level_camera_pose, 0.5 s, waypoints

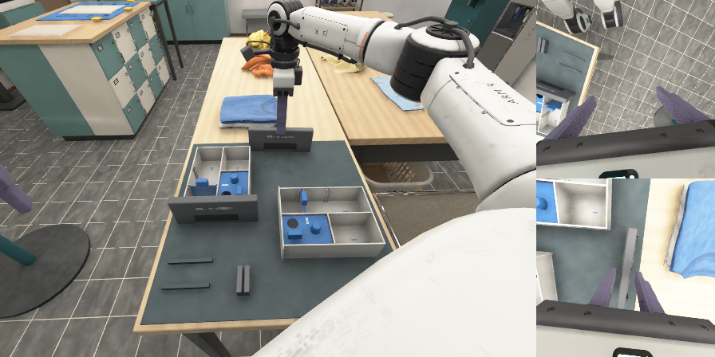R 37 375 576, 0 100 1, 3 -1 100, 40. L -379 239 151, 0 100 0, -84 0 -55, 128. Base. Head -33 46. Camera 468, 0 72 69, 100 0 0
R509594394500600501503499600040 L405560288500600500416500445128 B500500500 E500500

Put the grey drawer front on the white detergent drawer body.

R509598394500600500503500600033
